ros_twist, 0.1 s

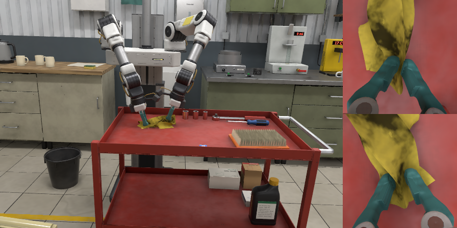R 503 58 842, -1 29 -96, 100 5 1, 13. L 475 163 861, 0 -32 -95, -100 0 0, 2. Camera 1720 195 1252, -96 -2 -29, -3 100 3

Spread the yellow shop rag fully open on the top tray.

right_twist: {linear: {x: 0.006, y: 0.002, z: -0.001}, angular: {x: 0.00, y: 0.00, z: 0.00}}
right_gripper: {position: 0.029}
left_twist: {linear: {x: 0.000, y: 0.000, z: 0.000}, angular: {x: 0.00, y: 0.00, z: 0.00}}
left_gripper: {position: 0.000}
